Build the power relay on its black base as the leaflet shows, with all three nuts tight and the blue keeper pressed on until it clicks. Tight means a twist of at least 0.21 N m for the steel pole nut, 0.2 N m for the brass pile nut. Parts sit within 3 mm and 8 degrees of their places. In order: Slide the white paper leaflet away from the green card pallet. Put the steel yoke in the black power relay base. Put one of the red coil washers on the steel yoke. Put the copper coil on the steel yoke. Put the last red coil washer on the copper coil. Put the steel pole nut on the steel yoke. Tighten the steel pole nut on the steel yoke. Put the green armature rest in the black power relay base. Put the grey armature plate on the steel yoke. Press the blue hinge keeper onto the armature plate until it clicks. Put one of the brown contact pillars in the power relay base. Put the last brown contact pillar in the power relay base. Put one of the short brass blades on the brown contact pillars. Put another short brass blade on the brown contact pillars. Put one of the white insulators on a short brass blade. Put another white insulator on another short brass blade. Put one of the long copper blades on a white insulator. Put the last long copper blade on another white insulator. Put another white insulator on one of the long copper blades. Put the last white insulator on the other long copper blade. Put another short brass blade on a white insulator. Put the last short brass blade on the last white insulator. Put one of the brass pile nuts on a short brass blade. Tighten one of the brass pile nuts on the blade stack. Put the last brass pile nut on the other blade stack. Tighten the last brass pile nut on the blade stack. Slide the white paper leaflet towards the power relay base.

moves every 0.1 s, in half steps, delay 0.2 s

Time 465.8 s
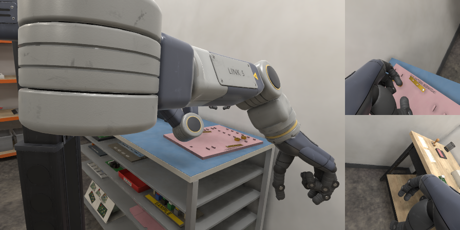C514 R563562352501600500600499497049t515514625i524579626m506578625r490540566l479540560e485501293 L556558501501600501400501491013t517473606i517433608m507457574r490460566l479461559e514565455

L524508428498512501500e478508467
L516510453500508500500
L507510478500502500500
L496514512499490498500
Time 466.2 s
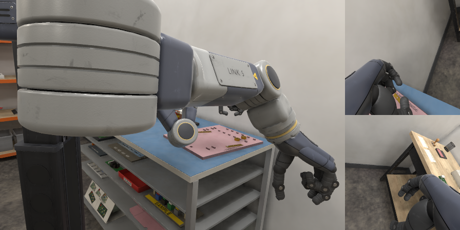C514 R563562352501600500600499497049t515514625i524579626m506578625r490540566l479540560e485501293 L562559483500600500400500501013t517473606i517433608m507457574r490460566l479461559e508567447

L487518542499478498500
L479526565500464500500
L473532578500452500500
L472534584500444500500
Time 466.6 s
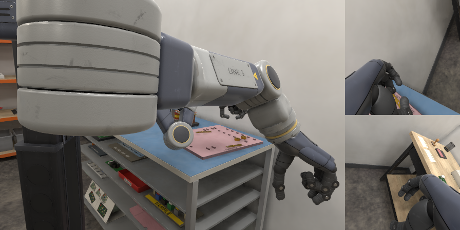C514 R563562352501600500600499497049t515514625i524579626m506578625r490540566l479540560e485501293 L561564489500600500401500486013t517473606i517433608m507457574r490460566l479461559e505570449

L474534583500440500500
L475534582500438500500
L477530581500438500500e494504499
L478528578503438501500e502500499
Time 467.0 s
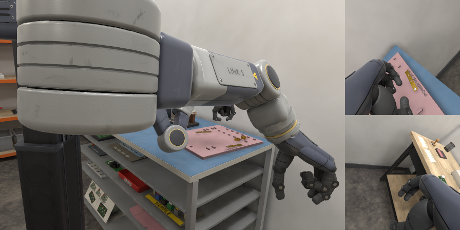C514 R563562352501600500600499497049t515514625i524579626m506578625r490540566l479540560e485501293 L556571505500600499414500449013t517473606i517433608m507457574r490460566l479461559e501573451

L478528575503438501500
L476530579500438500500
L474528580500438500500
L474528580502438499500
